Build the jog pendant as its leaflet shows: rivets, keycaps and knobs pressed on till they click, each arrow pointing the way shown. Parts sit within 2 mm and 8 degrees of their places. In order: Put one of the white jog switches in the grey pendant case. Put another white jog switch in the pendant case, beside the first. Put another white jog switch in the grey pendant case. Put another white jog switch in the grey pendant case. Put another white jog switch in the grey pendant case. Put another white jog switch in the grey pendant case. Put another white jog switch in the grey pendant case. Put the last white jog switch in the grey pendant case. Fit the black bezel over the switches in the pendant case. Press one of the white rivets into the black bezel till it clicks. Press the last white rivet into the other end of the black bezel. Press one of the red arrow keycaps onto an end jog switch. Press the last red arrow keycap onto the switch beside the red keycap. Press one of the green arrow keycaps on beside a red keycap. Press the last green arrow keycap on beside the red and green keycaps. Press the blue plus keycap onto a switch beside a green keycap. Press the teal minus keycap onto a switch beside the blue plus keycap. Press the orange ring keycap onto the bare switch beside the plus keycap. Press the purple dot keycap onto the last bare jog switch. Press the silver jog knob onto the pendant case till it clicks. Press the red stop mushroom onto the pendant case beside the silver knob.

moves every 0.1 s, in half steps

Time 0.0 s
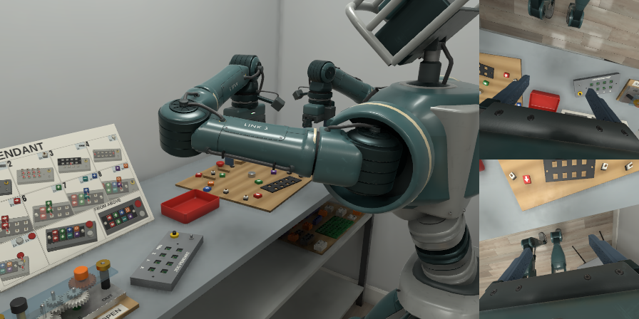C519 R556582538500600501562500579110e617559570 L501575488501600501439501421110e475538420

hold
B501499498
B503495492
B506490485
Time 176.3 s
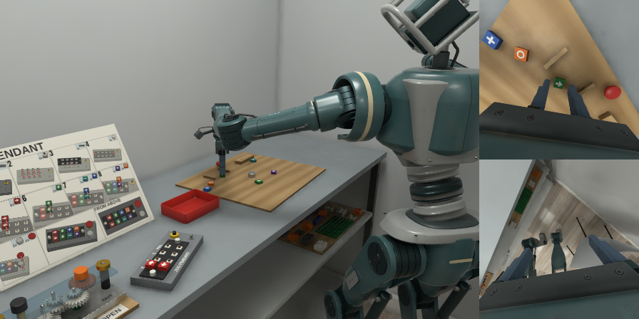C519 R665582604500600501599500517110e732559588 L483624594499600500495500600036e496568520

L500512500500508500500
L500516500500508500500
L500518500
L500514500
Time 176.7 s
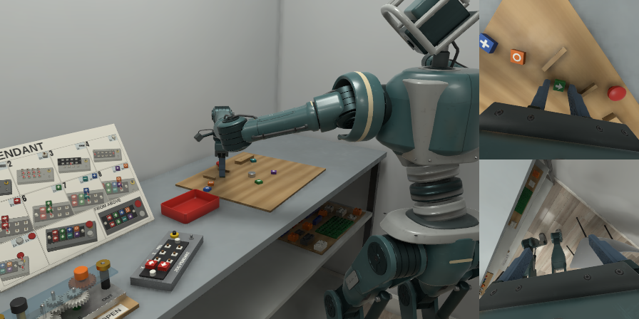C519 R665582604500600501599500517110e732559588 L482627594499600500499500600036e496569520

L500508500
hold
hold
L500500500500502500465
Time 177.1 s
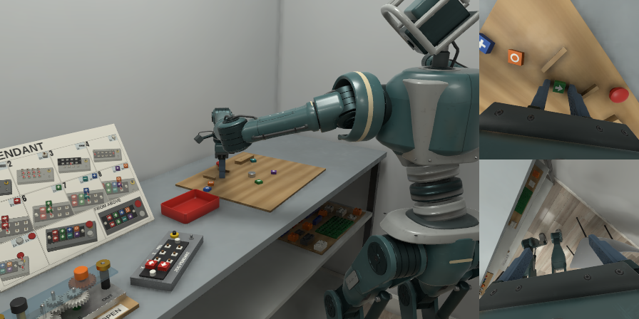C519 R665582604500600501599500517110e732559588 L482628594499600500500500600036e496569520

hold
hold
hold
hold
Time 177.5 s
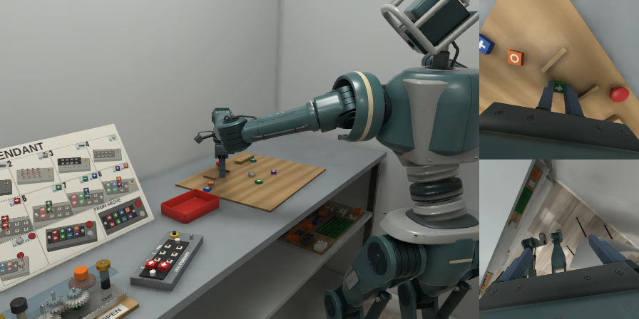C519 R665582604500600501599500517110e732559588 L482628594499600500500500600021e496569520

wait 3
L500490500
L500476498
L498452490500496500500
L496438476500494500500
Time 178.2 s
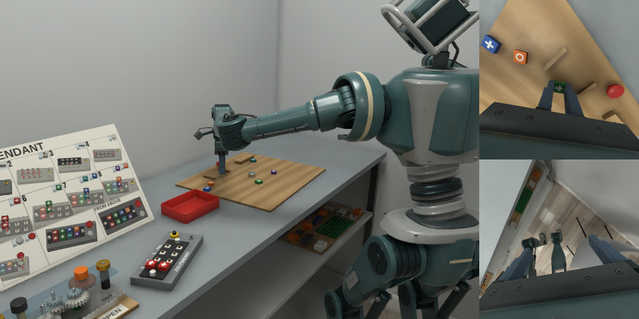C519 R665582604500600501599500517110e732559588 L482623593499600500499500600021e495567519

L487448447500486500500
L482470420500478500500
L479488402500474500500
L478496394500472498500
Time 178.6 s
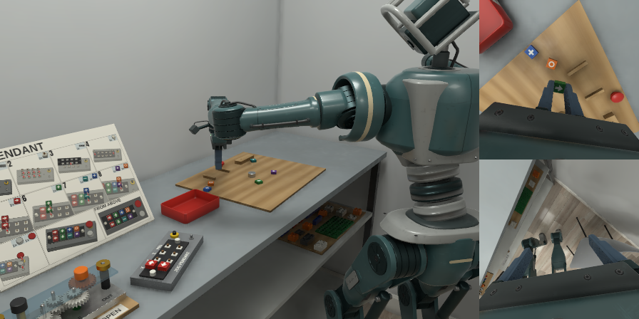C519 R665582604500600501599500517110e732559588 L479615578498600500485499599021e492554504

L478500392500472498500
L475502391500472498500
L475500391500472498500
L476500393500472500500e532424448
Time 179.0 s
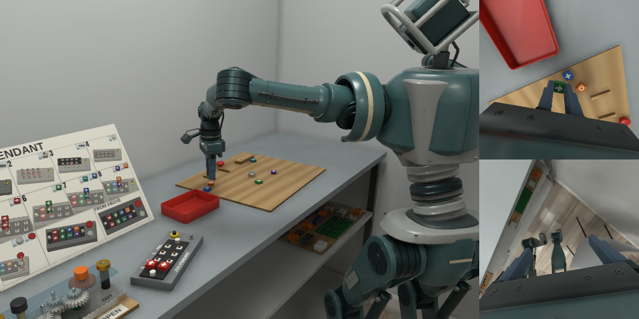C519 R665582604500600501599500517110e732559588 L475616558499600500468499595021e496531490

L476500393498472500500
L477500392498472500500
L478500394500472498500
L476500393500472500500
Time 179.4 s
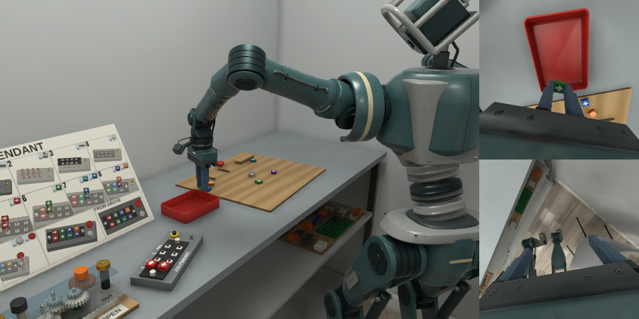C519 R665582604500600501599500517110e732559588 L469615532499600500447499585021e504519480

L476500395500472500500
L476500395498472500500e528482463
L476500395498472500500e526490463
L476500393500472500500e525494465
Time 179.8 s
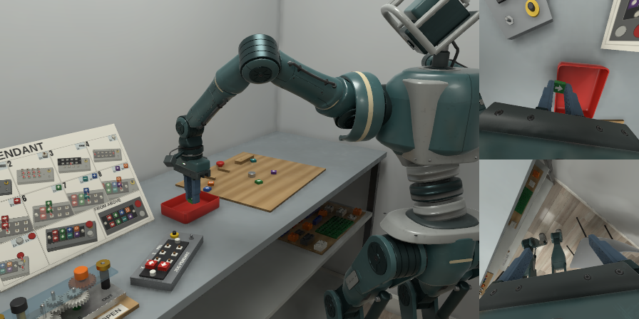C519 R665582604500600501599500517110e732559588 L464615510498600500431499572021e510514472

L476500395500472500500e523498468
L476500395500472500500e521502468
L476500397498472500500e517508471
L476500395498472500500
